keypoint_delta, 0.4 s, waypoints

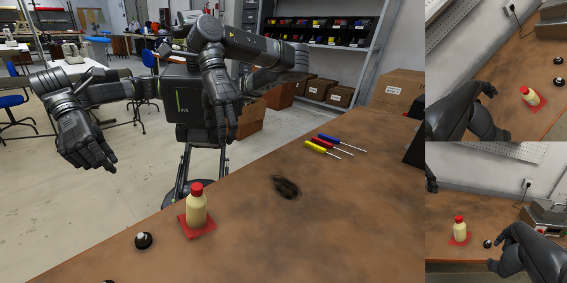R -229 288 405, 44 89 6, 33 -10 -94, 17, tips 15 24 125, 15 70 126, 6 44 74, -10 40 66, -22 40 59. L 11 228 455, 0 100 -1, -41 1 91, 80, tips 15 1 124, 23 -94 125, 6 -94 126, -10 -41 66, -21 -39 60. Camera 451, 0 49 87, 100 -1 0

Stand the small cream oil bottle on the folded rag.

done
